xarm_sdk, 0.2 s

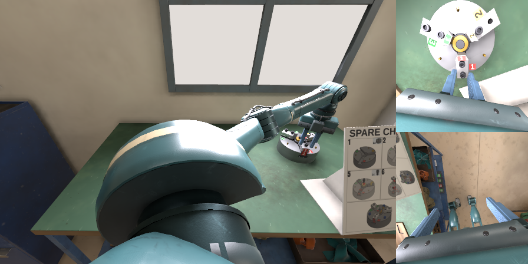R 475 -74 332, 0 0 -100, 0 -100 0, 110. L 566 504 100, -1 0 -100, 74 -67 -1, 26. Base. Head 80 34. Camera 45 87 490, 15 82 -56, 98 -18 0
right.set_servo_cartesian([474.9, -73.7, 332.4, -180.0, 0.0, 0.0])
right.set_gripper_position(850)
left.set_servo_cartesian([566.3, 504.3, 100.2, -179.6, 0.3, 47.6])
left.set_gripper_position(202)
base.move(0.0, 0.0, 0.0)
head.move(79.7, 33.8)

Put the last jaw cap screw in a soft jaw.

right.set_servo_cartesian([474.8, -73.7, 332.5, -180.0, 0.0, 0.0])
left.set_servo_cartesian([557.8, 507.9, 122.2, -179.7, 0.3, 47.6])
base.move(0.2, -0.1, 0.0)
head.move(79.6, 33.8)
